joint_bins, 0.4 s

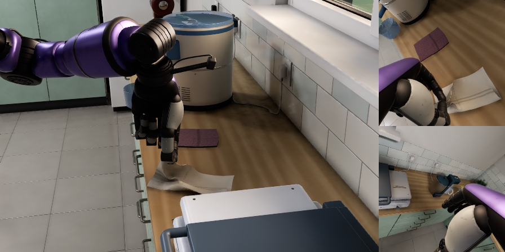R joints 86 4 -66 105 50 -115 83, 658 93 1326, 0 0 -100, 100 0 0, 168, tips 26 -19 216, 37 182 218, 7 183 219, -22 184 213, -49 181 180. L joints -25 48 34 116 43 -114 121, 384 815 944, 23 -30 -93, 56 -74 38, 0, tips 27 -69 195, 32 -90 198, 12 -79 109, -17 -75 98, -39 -73 89. Torso joints 635. Camera 1119 -78 1556, -55 73 -40, 81 59 -3

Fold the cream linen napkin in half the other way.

128 128 128 128 128 128 128 255 128 128 128 128 128 128 128 128 128 128 128 128 128 128 128 99 135 141 122 148 153 134 0 128 128 128 128 128 128 128 128 128 128 128 128 128 128 128 127
